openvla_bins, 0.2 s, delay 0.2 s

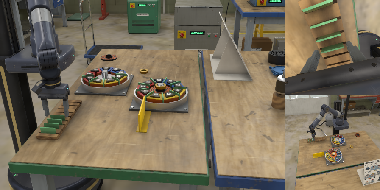R -338 72 1248, 3 90 43, -99 -3 13, 70. Base. Camera 641, -3 -90 -43

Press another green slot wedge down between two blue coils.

128 129 128 128 128 128 162 128 128 128
